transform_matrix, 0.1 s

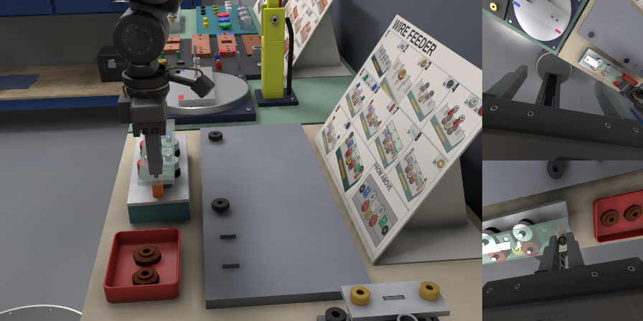R 347 -365 106, 0 0 -100, -28 -96 0, 14. L 457 -10 447, 0 0 -100, 0 -100 0, 110. Camera 196 -1110 504, 33 82 -47, 93 -38 -2
right matrix: 0.960 -0.279 -0.001 0.347 -0.279 -0.960 0.003 -0.365 -0.002 -0.003 -1.000 0.106; gripper: 0.014
left matrix: 1.000 0.000 0.000 0.457 0.000 -1.000 0.001 -0.010 0.000 -0.001 -1.000 0.447; gripper: 0.110

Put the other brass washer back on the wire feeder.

right matrix: 0.960 -0.280 0.001 0.348 -0.280 -0.960 0.001 -0.366 0.000 -0.002 -1.000 0.103; gripper: 0.012
left matrix: 1.000 0.000 -0.001 0.457 0.000 -1.000 0.001 -0.010 -0.001 -0.001 -1.000 0.447
